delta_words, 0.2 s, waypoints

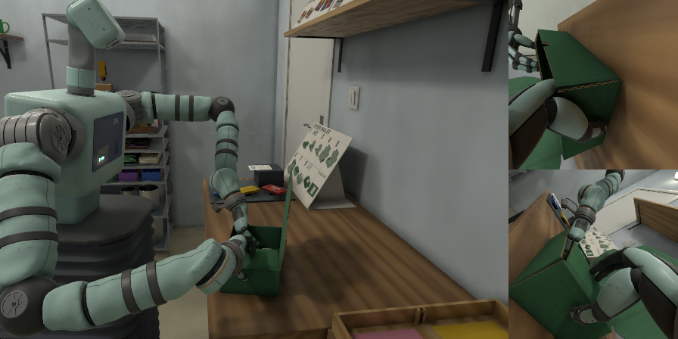R -8 408 689, 37 80 47, 10 -54 84, 53, tips 13 7 104, 17 73 105, 3 71 105. L 17 458 886, 65 76 4, 4 -9 99, 5, tips 13 -30 104, 18 -47 105, 3 -48 105. Camera 1276, 0 27 96, 100 -2 0

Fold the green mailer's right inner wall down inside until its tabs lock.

R down 3 near 1 tipnear 4 close 27t501523497i500483499m500493499 L down 3 tipaway 0 close 5t499490497i500505498m500501500
